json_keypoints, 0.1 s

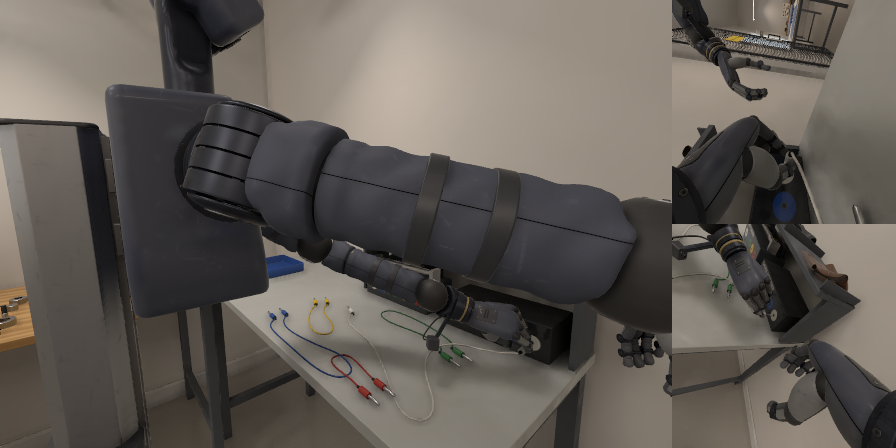R 633 -404 113, 0 0 -100, 59 81 0, 53, tips 15 12 124, 21 81 126, 4 81 125, -12 82 122, -27 84 109. L 652 -197 48, 73 -16 -67, -7 95 -30, 1, tips 16 -35 124, 16 -58 125, 6 -45 62, -10 -43 56, -22 -42 51. Base. Camera -24 -542 432, 51 85 -15, 86 -52 -2
{"right": {"points": [633.2, -404.0, 232.7, 611.8, -433.3, 112.6, 655.1, -374.1, 112.8], "thumb": [15.2, 12.5, 124.2], "index": [20.6, 80.9, 125.6], "middle": [3.8, 80.8, 125.3], "ring": [-12.4, 82.1, 121.6], "little": [-27.1, 84.3, 109.4]}, "left": {"points": [565.3, -178.0, 128.6, 651.6, -186.9, 44.9, 653.2, -207.2, 51.5], "thumb": [16.0, -35.3, 123.5], "index": [15.7, -58.4, 125.4], "middle": [6.3, -45.1, 62.3], "ring": [-10.0, -43.2, 55.9], "little": [-22.0, -42.2, 51.0]}, "base": [0.0, 0.0, 0.000]}

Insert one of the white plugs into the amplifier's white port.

{"right": {"points": [633.3, -403.9, 232.6, 611.7, -433.4, 112.5, 655.3, -373.8, 112.8], "thumb": [15.3, 12.2, 124.2], "index": [20.6, 81.1, 125.7], "middle": [3.8, 80.9, 125.3], "ring": [-12.5, 82.0, 121.7], "little": [-27.0, 84.3, 109.4]}, "left": {"points": [566.8, -176.9, 128.3, 653.1, -186.5, 44.9, 654.6, -205.5, 51.0], "thumb": [16.6, -46.9, 119.5], "index": [17.4, -46.3, 121.6], "middle": [6.2, -45.1, 62.3], "ring": [-10.1, -43.3, 55.7], "little": [-21.7, -42.2, 51.1]}}
